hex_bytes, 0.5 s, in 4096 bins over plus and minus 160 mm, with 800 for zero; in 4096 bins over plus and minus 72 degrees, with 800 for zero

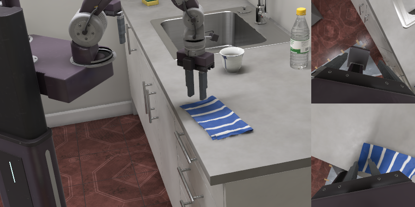R 68 746 1494, -1 100 0, 77 1 -64, 36. L -231 659 1847, 0 100 0, 83 0 -55, 110. Camera 787, -4 46 89, 100 9 0

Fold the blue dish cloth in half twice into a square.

7DB8528A27FC80AAACAC0800800800800800800000
